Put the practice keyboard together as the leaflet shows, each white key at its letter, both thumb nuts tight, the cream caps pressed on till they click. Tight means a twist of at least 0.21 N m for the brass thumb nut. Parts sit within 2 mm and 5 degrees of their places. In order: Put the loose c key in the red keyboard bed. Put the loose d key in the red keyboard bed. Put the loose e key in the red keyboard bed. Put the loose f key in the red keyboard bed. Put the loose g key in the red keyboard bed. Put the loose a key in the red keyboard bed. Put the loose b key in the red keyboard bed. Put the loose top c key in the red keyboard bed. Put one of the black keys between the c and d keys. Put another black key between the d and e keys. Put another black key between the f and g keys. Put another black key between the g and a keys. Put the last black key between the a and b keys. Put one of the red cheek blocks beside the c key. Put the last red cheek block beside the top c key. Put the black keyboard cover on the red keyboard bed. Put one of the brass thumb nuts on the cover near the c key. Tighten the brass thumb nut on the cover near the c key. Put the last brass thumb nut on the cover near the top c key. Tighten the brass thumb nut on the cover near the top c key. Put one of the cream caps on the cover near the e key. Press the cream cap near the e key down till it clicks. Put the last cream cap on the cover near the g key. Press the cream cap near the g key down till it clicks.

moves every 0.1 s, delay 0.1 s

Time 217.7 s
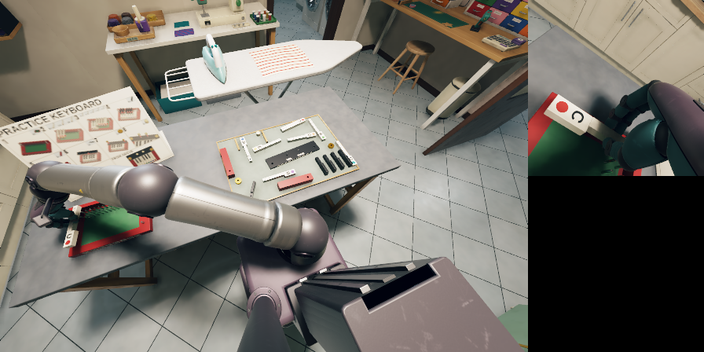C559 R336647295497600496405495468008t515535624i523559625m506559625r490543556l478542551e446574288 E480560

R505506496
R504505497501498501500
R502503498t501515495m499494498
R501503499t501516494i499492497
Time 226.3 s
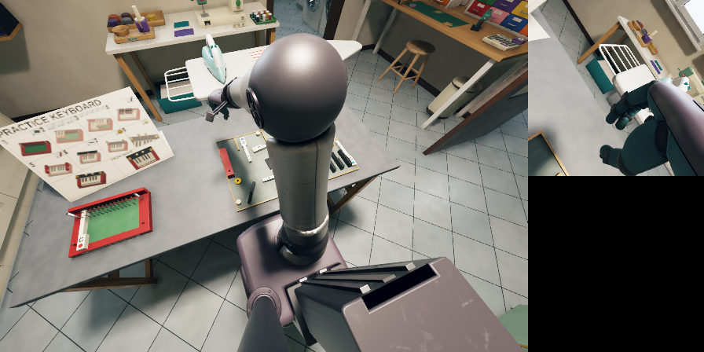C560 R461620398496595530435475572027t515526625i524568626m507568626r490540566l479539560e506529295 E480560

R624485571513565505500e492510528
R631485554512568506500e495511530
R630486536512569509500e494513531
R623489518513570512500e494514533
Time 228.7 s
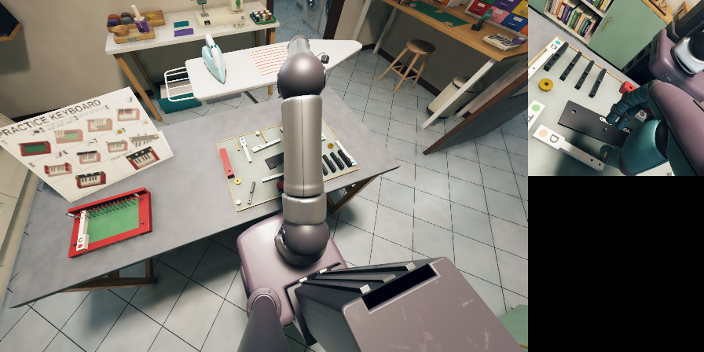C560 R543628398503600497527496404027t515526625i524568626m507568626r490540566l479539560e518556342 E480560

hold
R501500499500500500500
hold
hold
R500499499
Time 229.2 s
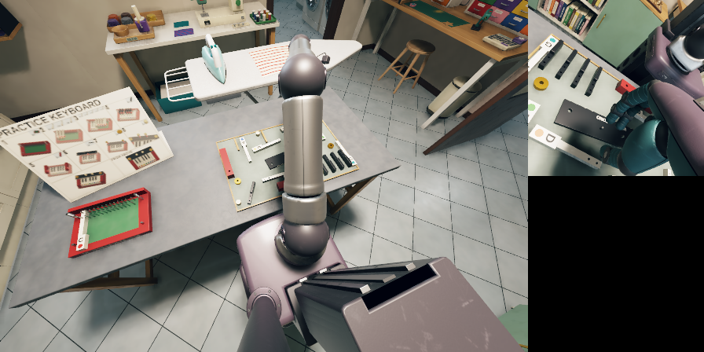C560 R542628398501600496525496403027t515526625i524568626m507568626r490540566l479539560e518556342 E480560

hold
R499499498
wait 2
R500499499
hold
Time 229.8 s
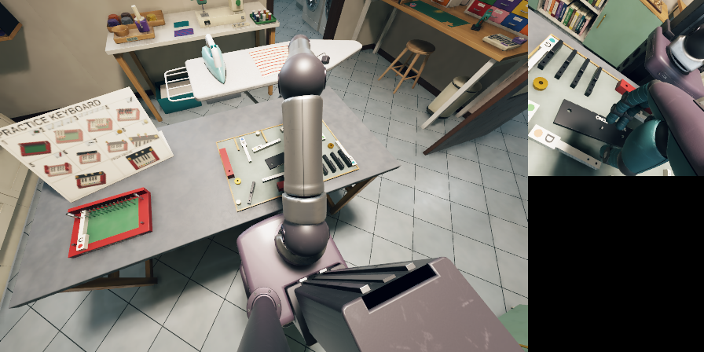C560 R542628398501600496525496403027t515526625i524568626m507568626r490540566l479539560e518556342 E480560

hold
R507497493500489500500t500493500i500507500m500506500
R515495486500477501500t500488500i500512500m500511500
R524492478501464502500
R529491474501456502500
R532491472501452502500
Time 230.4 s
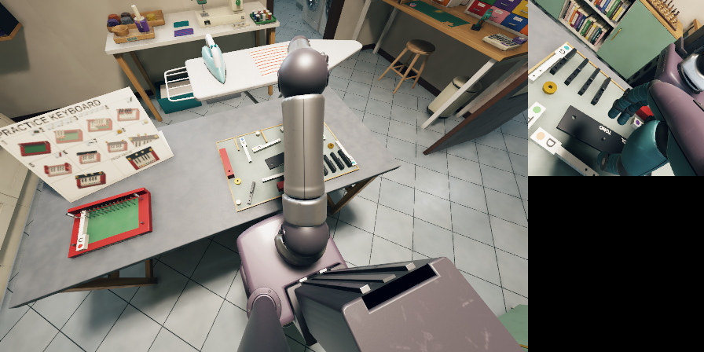C560 R546627394501600496544496410047t515516625i524578626m507577626r490540566l479539560e518550337 E480560

R533490471500449501500
R534490470500449501500
R534490469500448501500
R534490469501449501500
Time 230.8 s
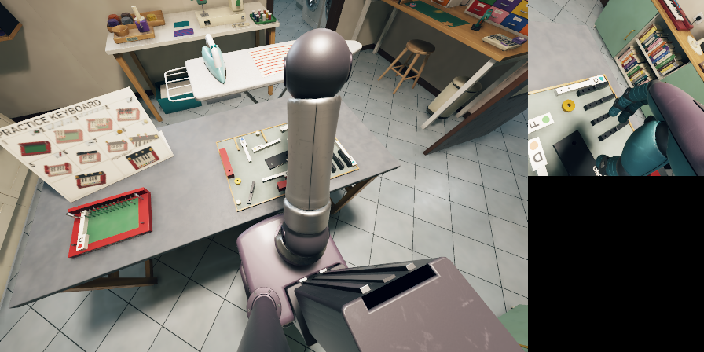C560 R556624385500600497585498447050t515514625i524580626m507579626r490540566l479539560e518537319 E480560

R534491470501449501500
R533490470501449501500
R533491470501449500500
R531491472501452500500
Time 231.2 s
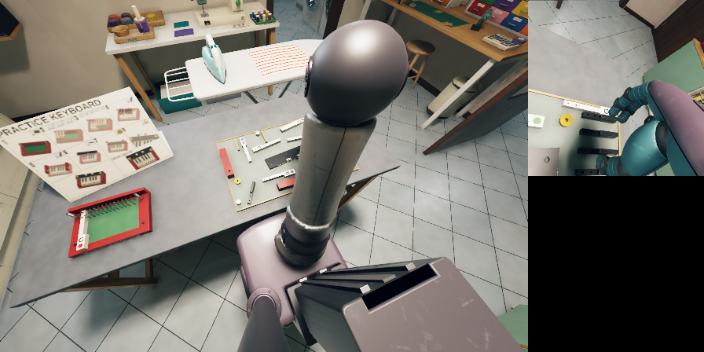C560 R567621376500600498600500503050t515514625i524580626m507579626r490540566l479539560e522528297 E480560

R529492473501455500500
R526492477501460500500
R523493480501466500500
R520493483501470500500
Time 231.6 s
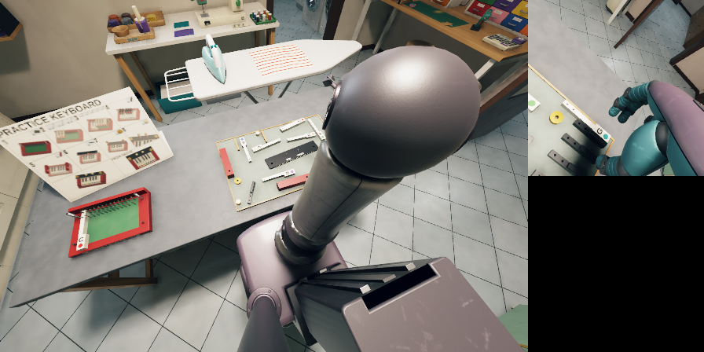C559 R576619367500600498585501553050t515514625i524580626m507579626r490540566l479539560e523526279 E480560

R519494484501473500500
R519494484501473500500
R519495485501474500500
R518495486501475500500
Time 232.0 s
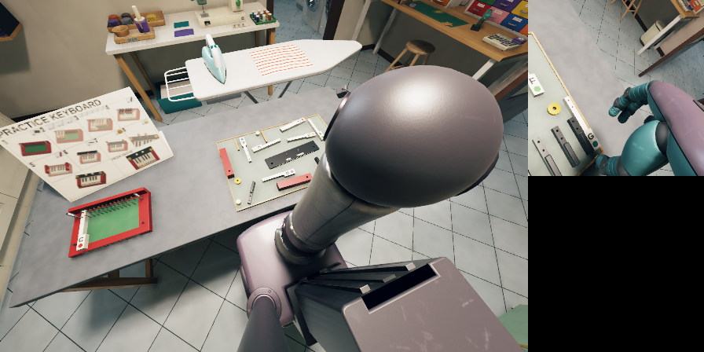C559 R583617362500600499564501577050t515514625i524580626m507579626r490540566l479539560e522526274 E480560

R512496491501481500500
hold
hold
hold
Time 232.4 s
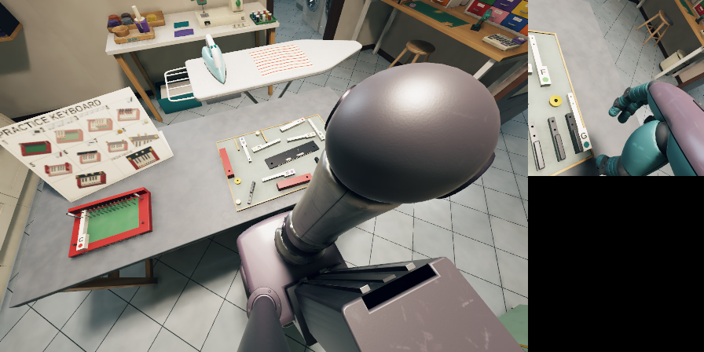C559 R587616358500600500545500590050t515514625i524580626m507579626r490540566l479539560e522526275 E480560

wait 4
R500500500
hold
hold
R501500500 B500503500
B500513500
B500526500
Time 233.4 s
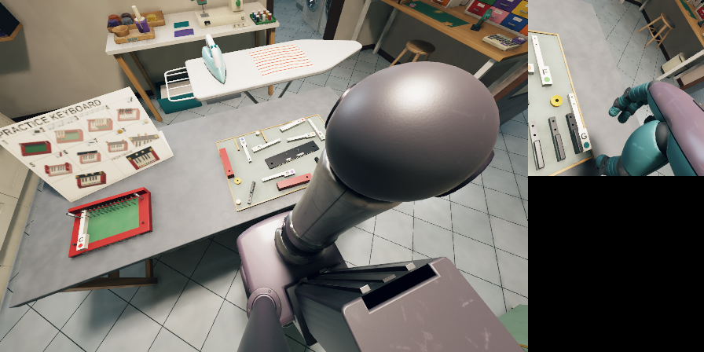C559 R587616358500600500544500590050t515514625i524580626m507579626r490540566l479539560e522526275 E480560

R497499499 B500540500
R497499499501500499500 B500551500
B500559500
B501563500
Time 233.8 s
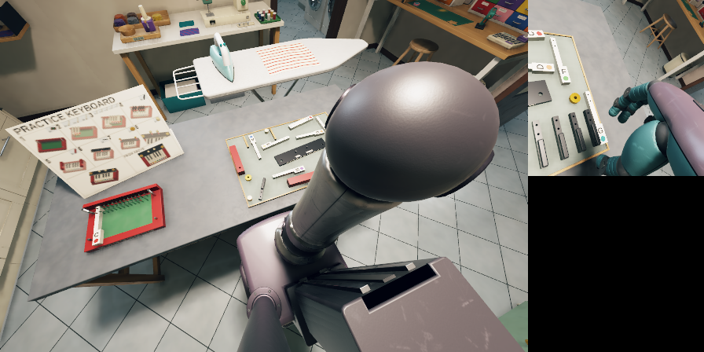C560 R587616358500600500544500590050t515514625i524580626m507579626r490540566l479539560e522526275 E480560

B501564500
B501562500
B500556500
B500547500
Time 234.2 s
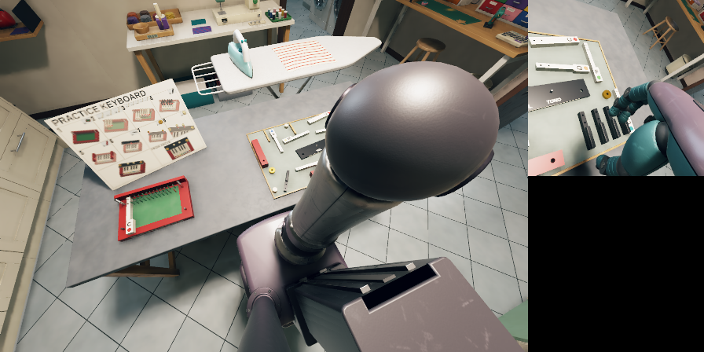C559 R588616358500600500544499590050t515514625i524580626m507579626r490540566l479539560e520526275 E480560

B500536500
B500523500
hold
hold
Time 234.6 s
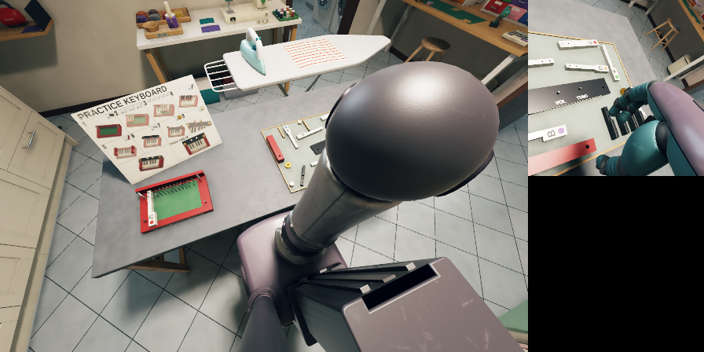C559 R588615358501600500544499590050t515514625i524580626m507579626r490540566l479539560e523526276 E480560

hold
hold
hold
hold
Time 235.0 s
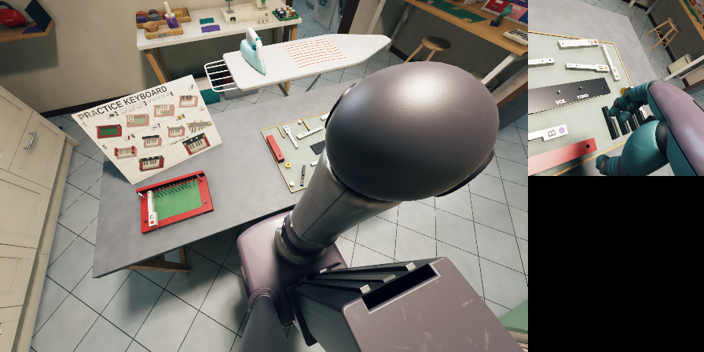C559 R587616358500600500544500590050t515514625i524580626m507579626r490540566l479539560e522526275 E480560

hold
R500501502t500503500i500498500m500498500
R502505511500496500500t500507500i500488500m500489500
R503512523500492500500m500492500
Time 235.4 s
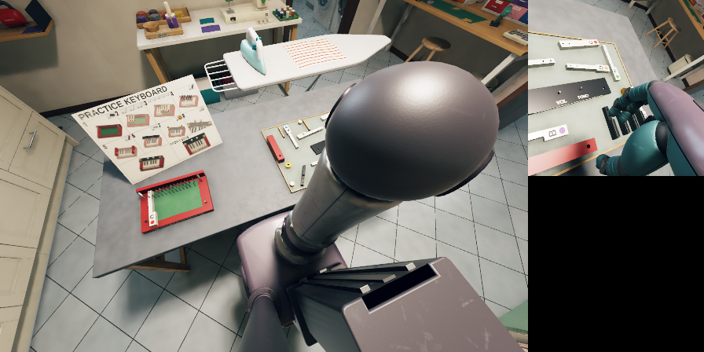C559 R587616359500600500544500590048t515516625i524578626m507578626r490540566l479539560e522526276 E480560

R506521541501485500500t500506500i500493500m500494500
R508529556501480500500t500505500i500498500m500497500
R510534567502477500500t500505500
R511537571502475501500t501504499i500497499m500497499
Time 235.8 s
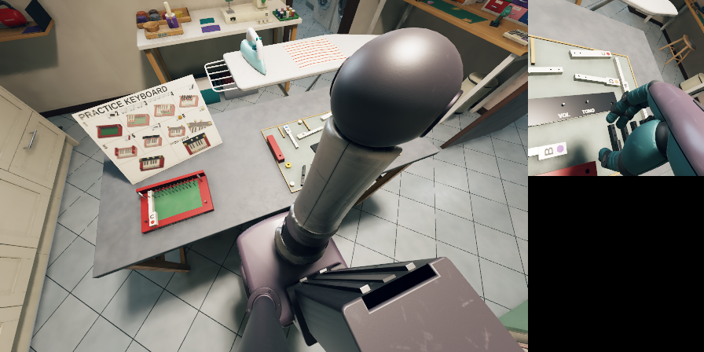C559 R590624375500600500524500597030t515524625i524568626m507568626r490540566l479539560e530528296 E480560

R511537572503475501500t500502500i500500499m500500499
R511537572503475501500
R510537572503475500500i500501500m500501500
R509536569503476500500
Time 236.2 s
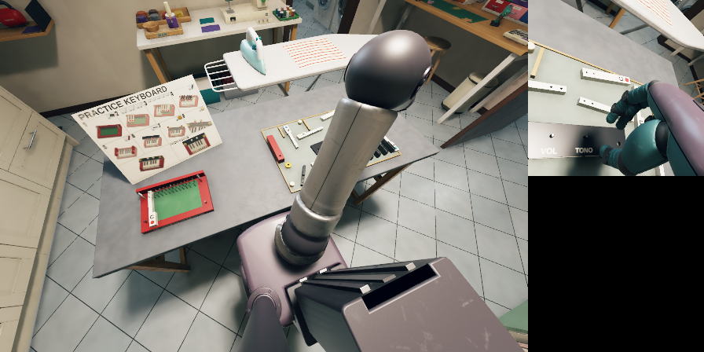C560 R593635396499600502500498600027t515526625i524568625m507568625r490540566l479539560e540536314 E480560

R508531558502479500500
R506523545502484500500
R504513526502490500500
R502505512
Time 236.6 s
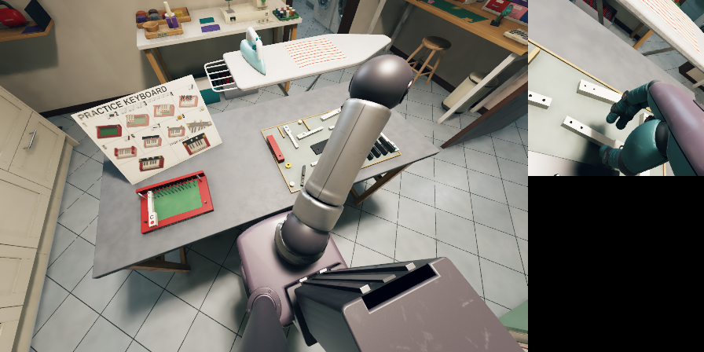C560 R596645414498600503477497597027t515526625i524568625m507568625r490540566l479539560e552551330 E480560

R500501503
hold
hold
R500509499500500499500
R500519500
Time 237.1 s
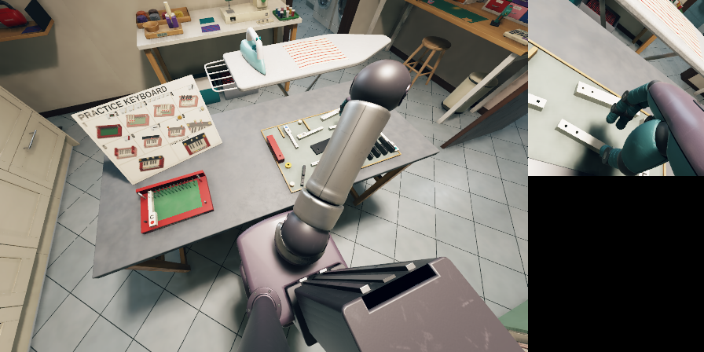C560 R596646416498600504474496597027t515526625i524568625m507568625r490540566l479539560e555554332 E480560

R500526500501500499500
R499527500
R499524499
R499523498t500506499i500495500m500495500
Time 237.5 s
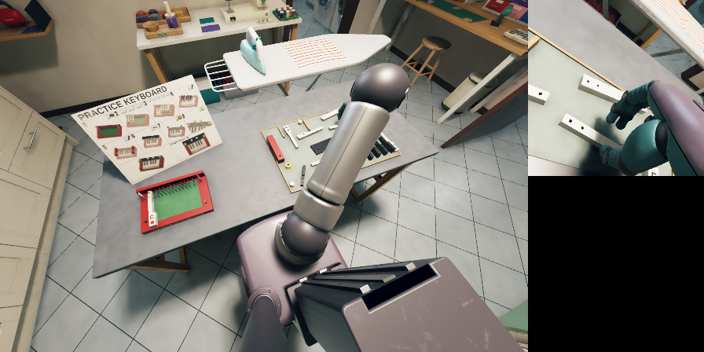C560 R596653417499600504474495596027t515526625i524568625m507568625r490540566l479539560e557557333 E480560

R499516499i500490500m500490500
Rt500506500i500495500
Ri500495500m500495500
Rt500503500m500498500
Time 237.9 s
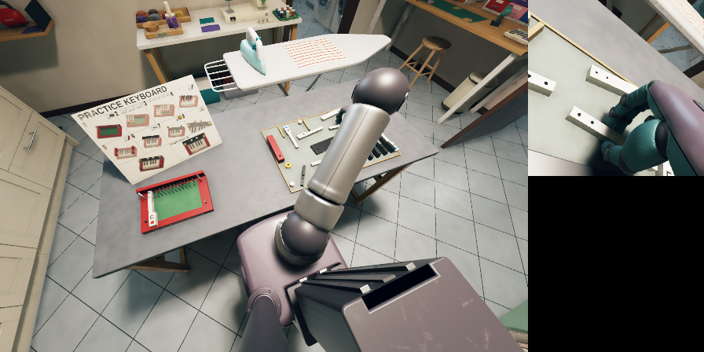C560 R596660417499600505474495596013t515532624i524560625m507559625r490540566l479539560e559559335 E480560

Rt500500499i499500500m499500500
Rt501509497i499497498m499496498r500500499l500500499
Rt502518494i498493497m499491496r500500497l500500497
R500499499t502522492i498490496m500489495
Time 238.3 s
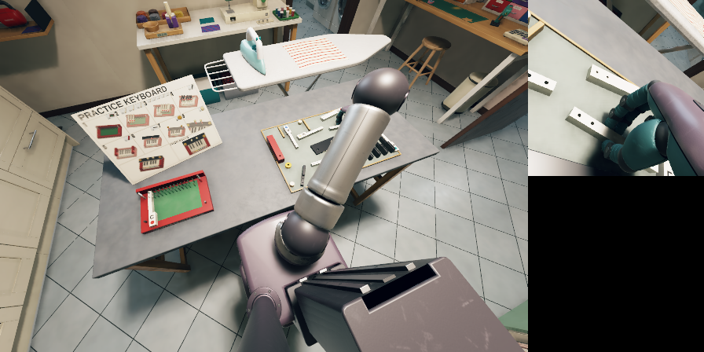C560 R596660417499600505474495596010t515534624i523559625m506558625r490540566l479539559e559559335 E480560

Rt502522491i498489496m500489495r500500497l501500497
R500497499r500500497l501501497
R500487499t501520492
R500475499t501519493r500500497l500500498
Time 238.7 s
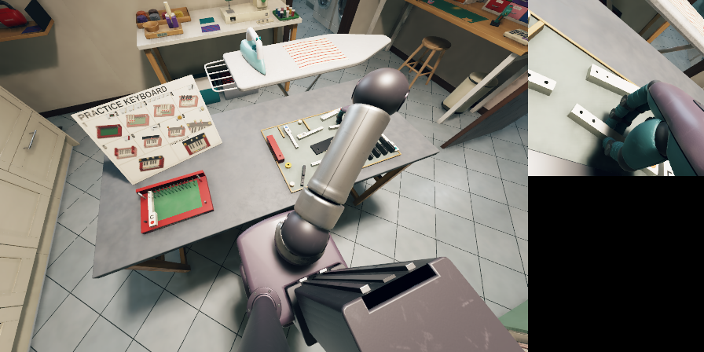C560 R596660417499600505474495596008t516536623i523559625m507558625r490540562l479539556e559559335 E480560

R499465499t501518494i499490497m499490496r500500497l500500498
R499464499t501517494i499491497m499491496l500500498
R499473499t501516494i499492497r500501498l500501498
Rt500514495m499492497
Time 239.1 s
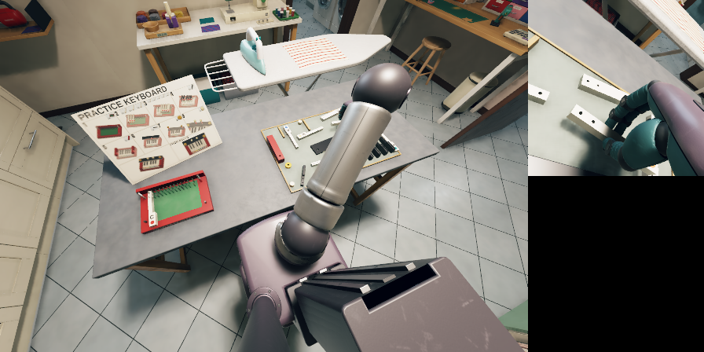C560 R596651417499600505474495596008t515535624i523558625m507558625r490540559l479540553e556555332 E480560

Rt500513496i499493498m499493497r499501498l500501499
R500498499i499494498r499501499l500501499
Rt500513496
Rt500512496m500494497r500502499
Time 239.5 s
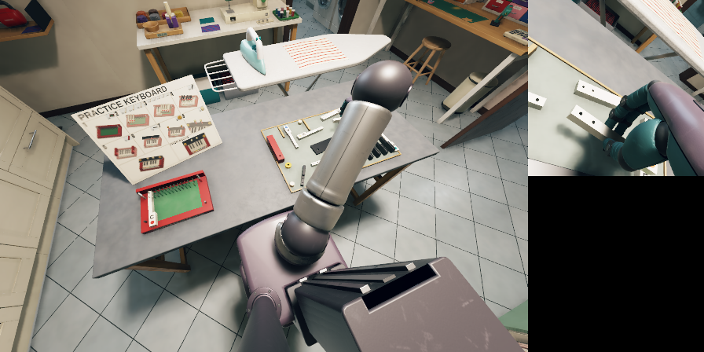C560 R596647417499600505474495596008t515534624i523558625m506558625r490541557l478541551e555554332 E480560

Ri500495498l500501500
Rt500511496
R499499498
hold
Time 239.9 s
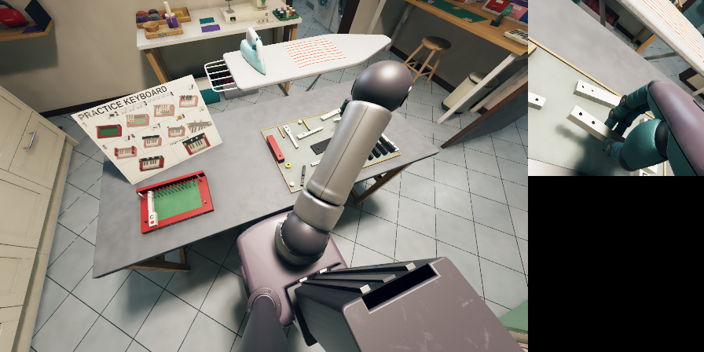C560 R596647417499600505474495596009t515534624i524558625m506558625r490543556l478542551e555554332 E480560

Rt501513496m500493497
Rt501514495i499494498
Rt501515495i499493498m499492496
Rm499492496
hold
